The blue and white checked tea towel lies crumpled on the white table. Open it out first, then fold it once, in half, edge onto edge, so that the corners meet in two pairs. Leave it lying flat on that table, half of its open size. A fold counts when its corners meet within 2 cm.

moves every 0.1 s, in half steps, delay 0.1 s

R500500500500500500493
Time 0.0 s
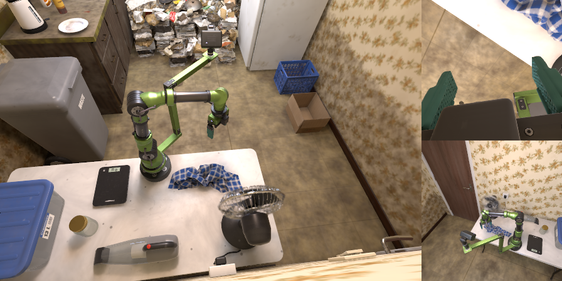C557 R513702397500600500438500422094e438639379

R513518482500514500500
R533544454500538500487
R545564438500554500500
R548568432500558500484
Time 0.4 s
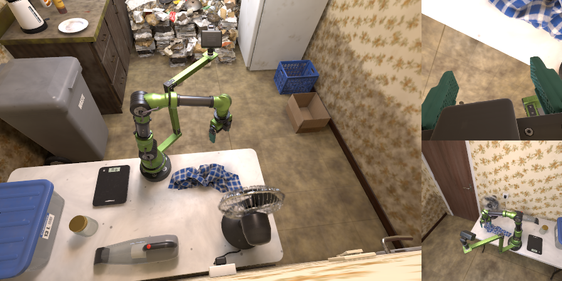C557 R518708390500600500425500434083e441639379

R550568432500556500500
R550568430500556500494
R550568430500556498500
R548568432500558498493
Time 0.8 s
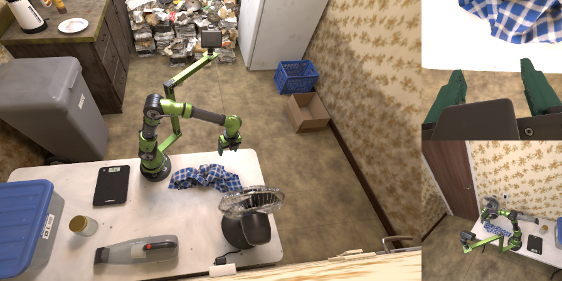C557 R528722376499600500405499470068e453642378

R548568432500558498500
R550566432498556498494
R550566432498556500500
R550568432500556500493
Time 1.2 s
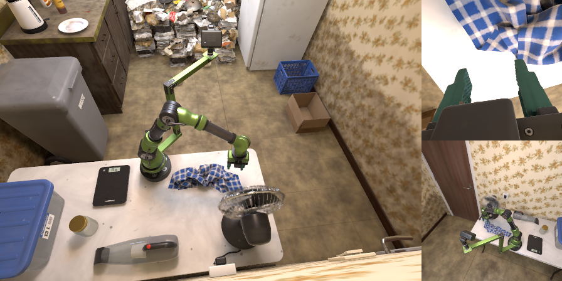C557 R540739360499600500402499518055e471650375

R550568432500556498500
R550568430500558498500
R537550449500542498500
R517522476498520498500
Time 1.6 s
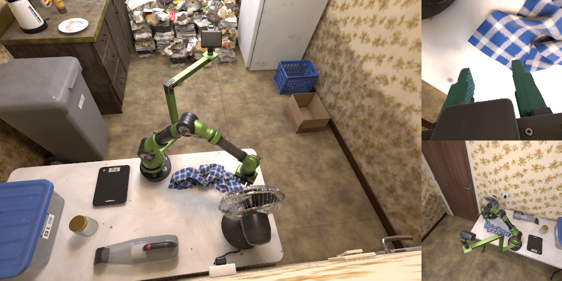C557 R549751347499600500414499551048e482658372

R505502497498504498500
hold
hold
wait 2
R502500502
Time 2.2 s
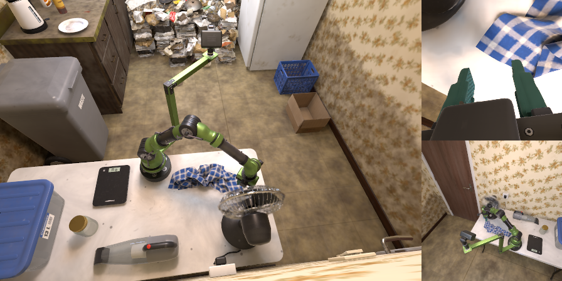C557 R550753346500600500416500555048e485661371

hold
hold
R498506498
R493540493500502500500
R487574488500504500500
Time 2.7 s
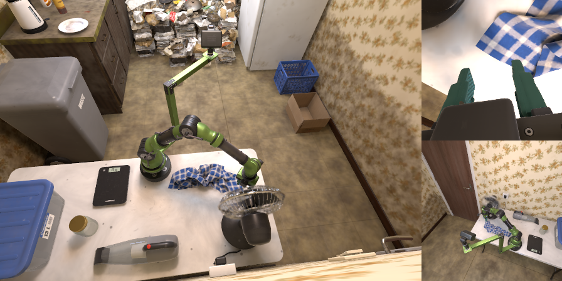C557 R550753346500600500416500555048e485661371

R489576488
R495558493
R500538498
R500524500
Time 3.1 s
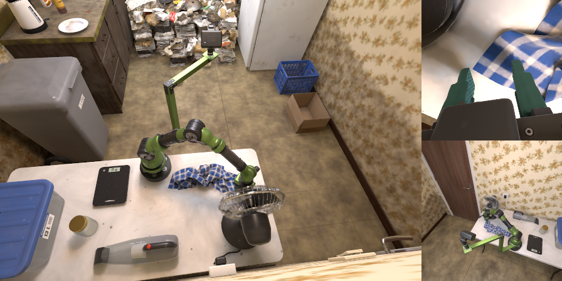C557 R548768344500600500417500556048e490667369

R500510500500500500500
hold
R500504500500500500490
R500504500500500500490
R500504500500500500490
hold
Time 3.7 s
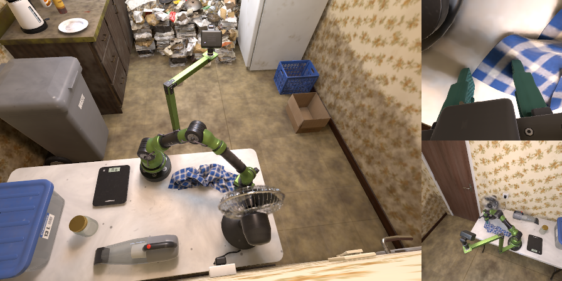C557 R548770344500600500417500556048e490667369

hold
R500504502500500500490
R500504502500500500490
R498504502500500500490
hold
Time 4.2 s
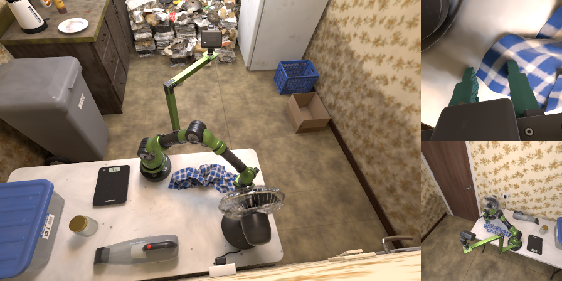C557 R548770344500600500417500556038e490667369

hold
R500504500500500500490
R500504500500500500490
R500504500500500500490
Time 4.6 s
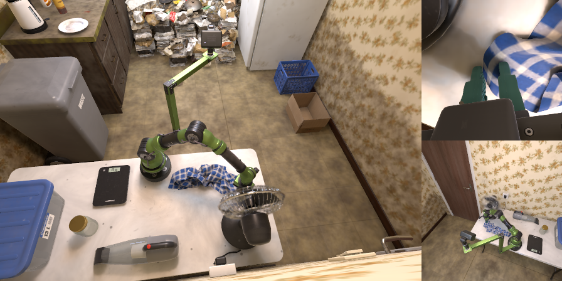C557 R548770344500600500417500556019e490667369

R500504500500500500490
R500504500500500500495
hold
R498504502
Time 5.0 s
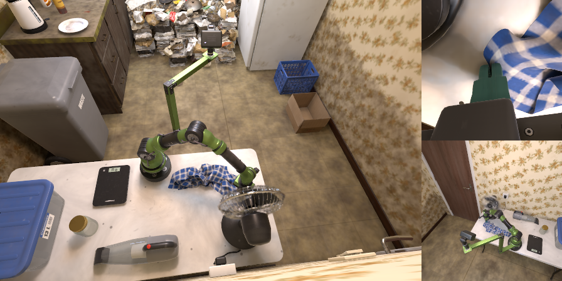C557 R549770344500600500417500556002e490667369

hold
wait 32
R495496503
R491480507
R491464509
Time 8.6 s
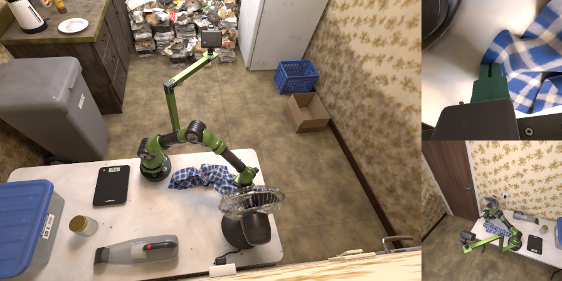C557 R548768344500600500417500556002e489666369

R489458509
R491468507
R495484503
hold
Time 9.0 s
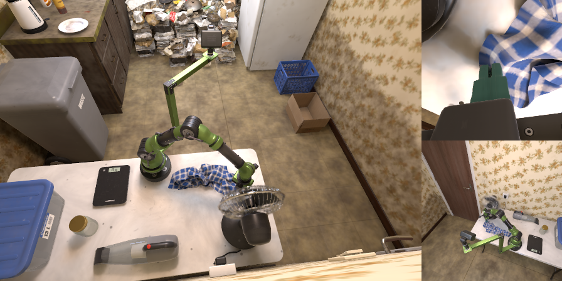C557 R546762346500600500417500556002e486662371

hold
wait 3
R500500498
hold
hold
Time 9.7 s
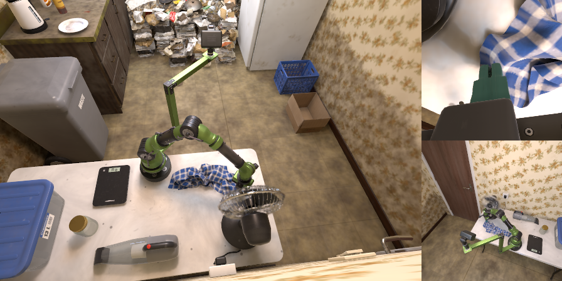C557 R546762345500600500417500556002e486662371

hold
R485454506494488497500
R470408512491478493500
R465384517487474490500
R463386517487472490500
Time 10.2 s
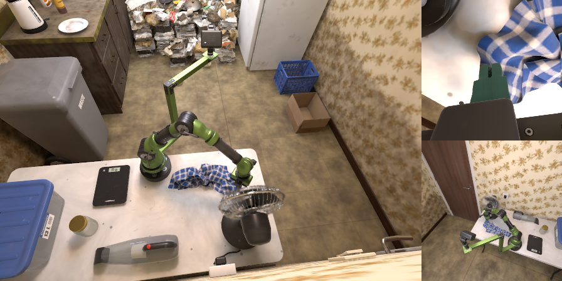C557 R543752347503600497413504549002e479655373

R465386517487472490500
R466386515487472490500
R464386515487472492500
R464386515487474492500
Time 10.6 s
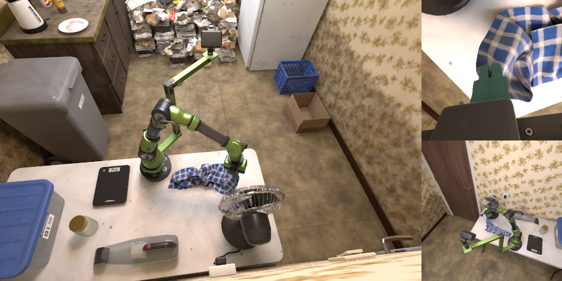C557 R535725350514598488405517528002e453642376

R460386511485476492500
R453388502479478491500
R446392493473482492500
R444394484469488492500
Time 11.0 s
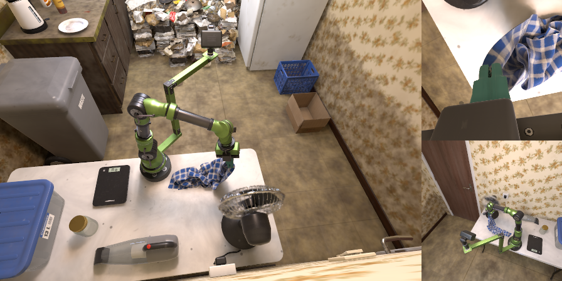C557 R527704352522596480404524511002e438639376

R442394482467490491500
R442394482467488491500
R442394482467488491500
R442392480467488491500
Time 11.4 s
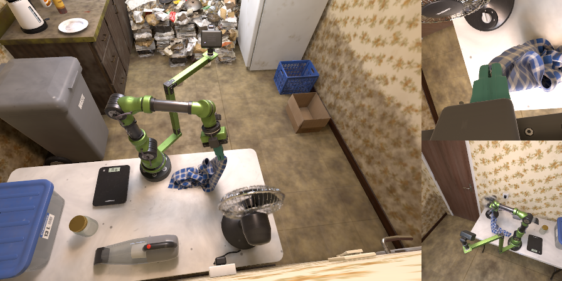C557 R513679348532585459406532493002e416640374

R442392480467490491500
R442392482467490491500e442518496
R440392482467488491500
R440392482467488491500
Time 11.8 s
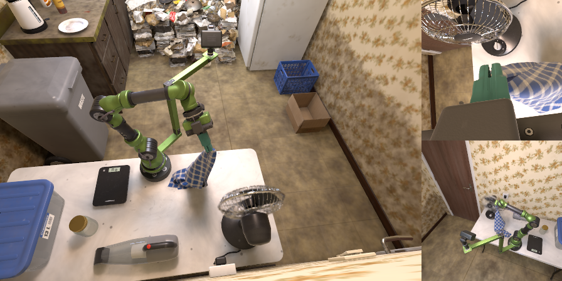C557 R502659344541573445409535479002e406642374

R438394477467494493500
R437396473464498497500
R434398469464502499500e476512515
R430400464464506501500e482510516
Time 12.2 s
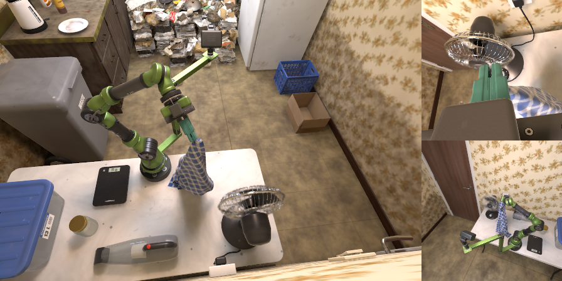C557 R487633339547553430412531464002e395647377

R429402460463510503500e487508518
R427402460463510503500e489506519
R428402462463510503500e490506515
R428400462463510503500e490506511
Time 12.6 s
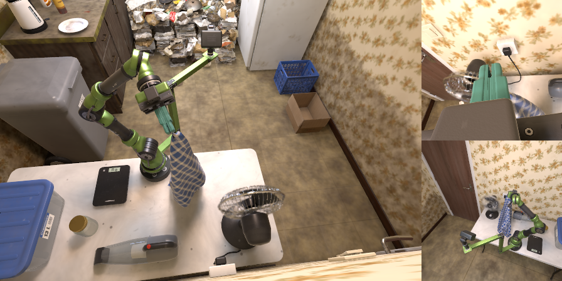C557 R472612331542533415409520463002e393648380

R428400462461508503500e491504505
R428402462463508503500e492504501
R432412466465510503500e494502499
R435422471469510504500
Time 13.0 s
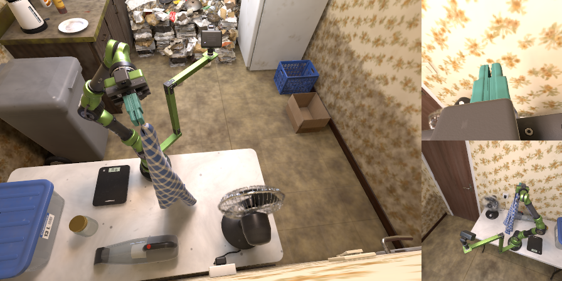C557 R457591323536510407407508465002e391649381

R443436474475512505500
R449446477479512505500
R452452479481512505500
R450454481481512505500
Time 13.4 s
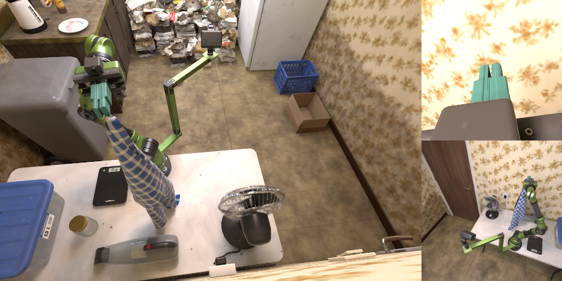C557 R445578317528495404404499472002e392649381

R450454481481512505500
R454456482481510505500
R471472488487506504500
hold
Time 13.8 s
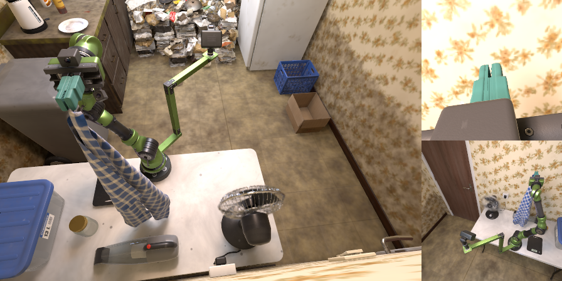C557 R436570314521485403402492480002e392648380

hold
hold
hold
hold
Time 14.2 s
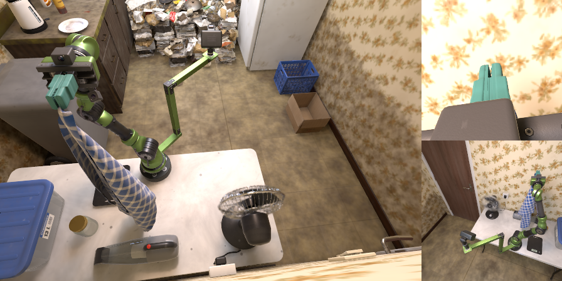C557 R434568313520483404402491481002e391649380

hold
hold
hold
hold
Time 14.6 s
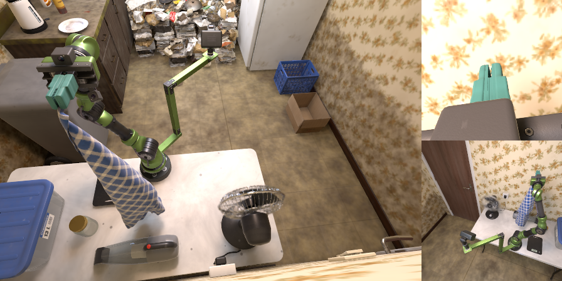C557 R434568313520483404402491481002e391649380

hold
hold
hold
hold
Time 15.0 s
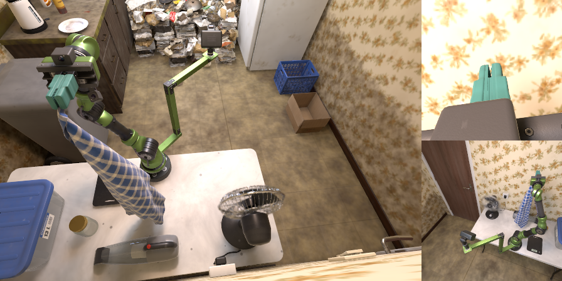C557 R434568313520483404402491481002e391649380

hold
hold
hold
hold
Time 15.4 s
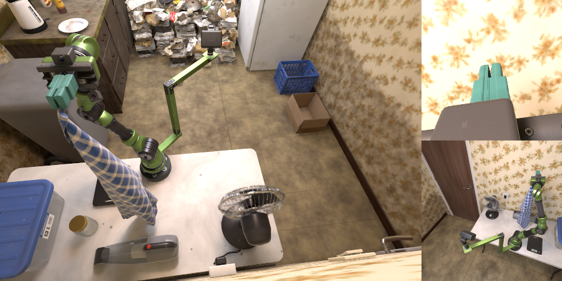C557 R434568313520483404402491481002e391649380

hold
hold
hold
hold
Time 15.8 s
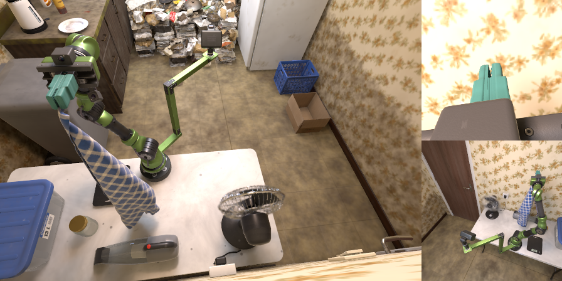C557 R434568313520483404402491481002e391649380

hold
hold
hold
hold
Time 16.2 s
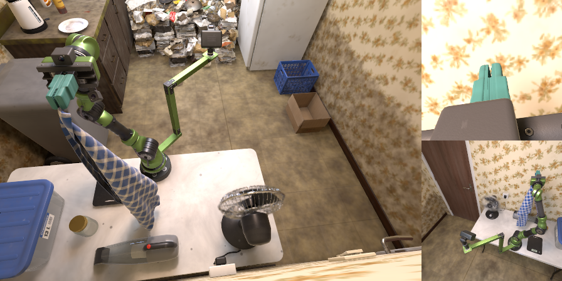C557 R434568313520483404402491481002e391649380

hold
hold
hold
hold
